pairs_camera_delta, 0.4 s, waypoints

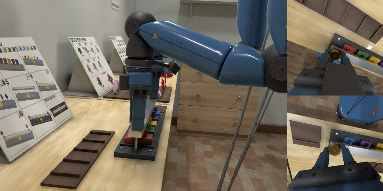R 29 -5 1147, -5 98 18, 26 19 -95, 41. L -17 63 777, -5 98 18, -14 -19 97, 41. Camera 1016, 5 -98 -19

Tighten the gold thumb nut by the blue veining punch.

R: position x=+0 y=+0 z=+0 rotation rx=+2.9 ry=-46.2 rz=-8.9 | L: position x=+0 y=+0 z=+0 rotation rx=+2.4 ry=-45.9 rz=-8.5
